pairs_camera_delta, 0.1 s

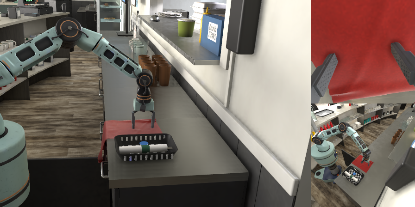R -60 104 1547, -4 94 35, -98 2 -19, 79. Camera 642, 4 -94 -34

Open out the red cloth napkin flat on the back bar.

position x=+44 y=+0 z=+14 rotation rx=+0.1 ry=+0.2 rz=-0.1 grip=+1
